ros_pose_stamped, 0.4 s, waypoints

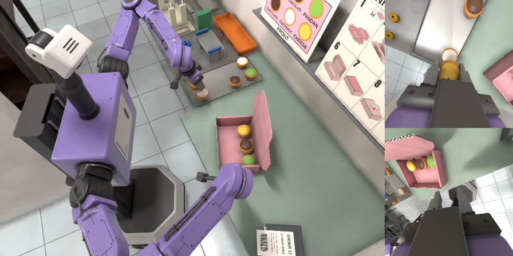R 493 -195 181, 7 37 -92, 3 -93 -37, 40. L 388 264 112, 24 19 -95, 61 -79 0, 45. Base. Camera 424 -507 1018, -6 52 -85, 100 -2 -8
right_pose: {position: {x: 0.4933, y: -0.1950, z: 0.1811}, orientation: {x: -0.981, y: -0.008, z: -0.036, w: 0.190}}
right_gripper: {position: 0.0398}
left_pose: {position: {x: 0.3880, y: 0.2642, z: 0.1121}, orientation: {x: -0.936, y: -0.318, z: -0.143, w: 0.051}}
left_gripper: {position: 0.0455}
base: {forward: 0.0000, left: 0.0000, turn_left: 0.000}

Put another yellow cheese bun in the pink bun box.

right_pose: {position: {x: 0.4932, y: -0.1950, z: 0.1809}, orientation: {x: -0.981, y: -0.008, z: -0.036, w: 0.191}}
left_pose: {position: {x: 0.4108, y: 0.1419, z: 0.1144}, orientation: {x: -0.979, y: -0.139, z: -0.146, w: 0.009}}
left_gripper: {position: 0.0447}
base: {forward: 0.0000, left: -0.0001, turn_left: 0.000}
